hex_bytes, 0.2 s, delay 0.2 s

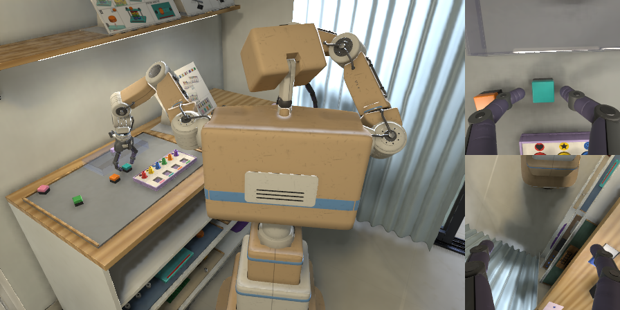R 244 520 1184, 0 100 0, -99 0 14, 126, tips 0 -74 146, 0 74 147. L -479 780 1162, -14 99 9, 54 0 84, 47, tips 0 32 146, 0 -32 147. Base. Camera 1600, -1 54 84, 100 2 0

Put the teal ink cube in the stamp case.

8008008008008008000008008008008008008008007FE8067F780280CA2E800800800800814800800800800
